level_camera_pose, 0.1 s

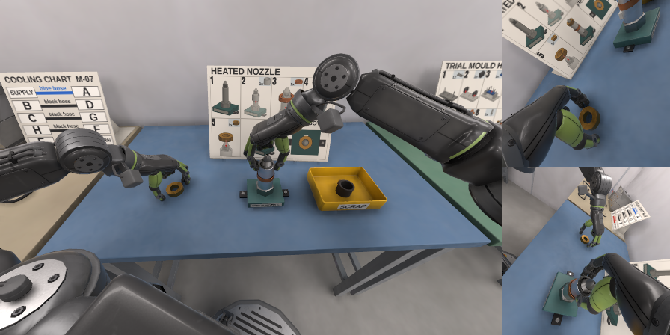R 36 279 305, 0 100 0, -99 0 15, 33, tips 15 21 124, 24 69 125, 6 69 125, -10 43 56, -22 42 51. L -226 380 317, 0 100 0, -58 0 -82, 63, tips 15 -8 124, 24 -86 126, 6 -86 125, -10 -40 66, -21 -39 59. Base. Head 22 43. Camera 1254, 0 68 73, 100 0 0
R509570326500600500401500515033t500500500i500500500m500500500r500500500l500500500 L444595329500600500442500418063t500500500i500500500m500500500r500500500l500500500 B500500500 E500500

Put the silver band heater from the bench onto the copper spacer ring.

R509570326500600500401500515018t502518496i499492498m500494498 L443595329500600500442500418057t500494500i500506500m501506500r500500499l500500499
